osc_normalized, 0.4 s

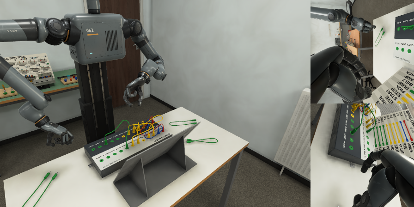R 253 -345 137, 18 -16 -97, 51 86 -5, 31, tips 17 14 110, 27 80 112, 6 44 75, -13 41 66. L 407 3 328, 67 -32 -67, 44 90 0, 25, tips 17 -26 124, 25 -68 125, 6 -67 124, -13 -41 67. Base. Camera 1104 -448 763, -68 57 -46, 63 77 2

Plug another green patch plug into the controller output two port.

[0.052, -0.307, -0.226, 0.129, 0.086, -0.384, 0.59, 0.001, 0.042, -0.004, -0.002, -0.015, -0.004, 0.000, 0.000, 0.000, 0.000, 0.000, 0.000, 0.000, 0.000, 0.000, 0.000, 0.000, 0.000, 0.48, 0.000, 0.000, 0.000, 0.000, 0.000, 0.000, 0.000, 0.000, 0.000, 0.000, 0.000, 0.000, 0.000, 0.000, 0.000]
